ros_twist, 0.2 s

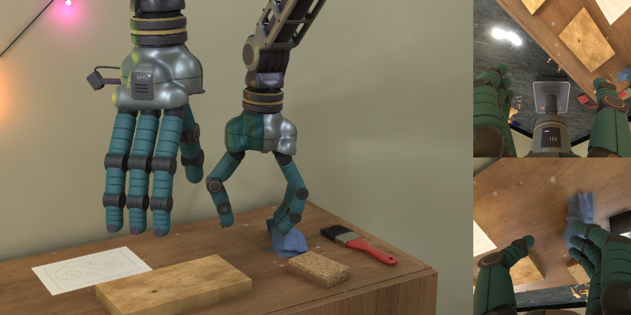R 741 -432 74, 8 3 -100, -91 -40 -9, 89, tips 0 -59 232, 37 59 234, 0 57 235, -37 57 235. L 757 -7 273, 0 0 -100, 0 -100 0, 202, tips 0 120 232, 37 -117 234, 0 -117 234, -37 -117 234. Camera 294 1079 677, 29 -91 -29, -95 -30 -3

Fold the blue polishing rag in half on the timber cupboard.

right_twist: {linear: {x: -0.037, y: -0.109, z: 0.138}, angular: {x: -0.03, y: 0.12, z: 0.00}}
right_gripper: {position: 0.090}
right_thumb: {thumb_x: 0.000, thumb_y: 0.000, thumb_z: 0.000}
right_index: {index_x: 0.000, index_y: 0.000, index_z: 0.000}
right_middle: {middle_x: 0.000, middle_y: 0.000, middle_z: 0.000}
right_ring: {ring_x: 0.000, ring_y: 0.000, ring_z: 0.000}
left_twist: {linear: {x: -0.001, y: 0.002, z: 0.001}, angular: {x: 0.00, y: 0.00, z: 0.00}}
left_gripper: {position: 0.202}
left_thumb: {thumb_x: 0.000, thumb_y: 0.000, thumb_z: 0.000}
left_index: {index_x: 0.000, index_y: 0.000, index_z: 0.000}
left_middle: {middle_x: 0.000, middle_y: 0.000, middle_z: 0.000}
left_ring: {ring_x: 0.000, ring_y: 0.000, ring_z: 0.000}
